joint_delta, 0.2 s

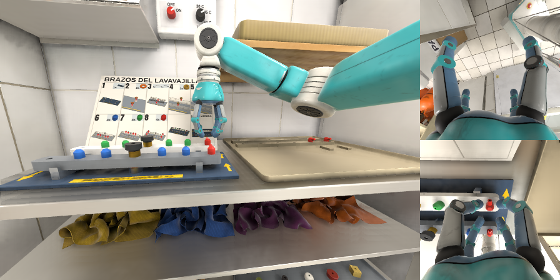R joints 67 53 -37 101 84 -114 -142, 472 -262 79, 0 1 -100, -95 -30 0, 36, tips 0 -25 123, 24 0 123, 0 25 123, -25 0 123. L joints 82 101 -56 136 -64 92 -33, 296 341 126, 0 0 -100, 0 -100 0, 126, tips 0 73 123, 73 0 123, 0 -73 123, -73 0 123. Torso joints 370. Base. Head -34 12. Camera 155 -52 135, 81 -55 -20, -56 -83 0

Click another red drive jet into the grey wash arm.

R494492511500492490499501t500500500i501500500m500500500r500500500 L500500500501500500500500 B500500500
